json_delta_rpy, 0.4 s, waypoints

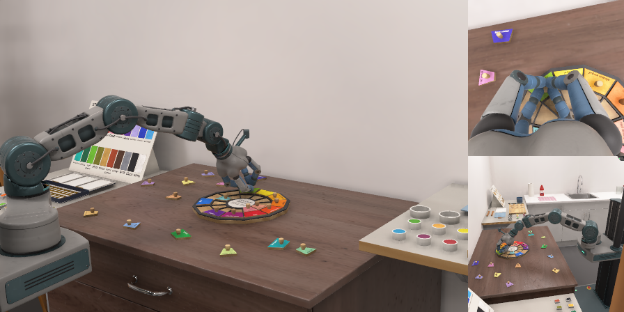R 811 -91 895, 64 -7 -76, -66 -55 -51, 9, tips 0 -11 154, 10 0 153, 0 17 157, -19 0 157. Base. Camera -853 -1314 1508, 77 59 -25, 60 -80 -5

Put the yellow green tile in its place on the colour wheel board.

{"arm": {"position": {"x": -0.2, "y": 0.2, "z": -3.5}, "grip": 0.19, "thumb": {"thumb_x": 0.0, "thumb_y": -14.5, "thumb_z": 3.3}, "index": {"index_x": 15.3, "index_y": 0.0, "index_z": 4.1}, "middle": {"middle_x": 0.0, "middle_y": 8.8, "middle_z": -0.1}, "ring": {"ring_x": -7.2, "ring_y": 0.0, "ring_z": 0.8}}}
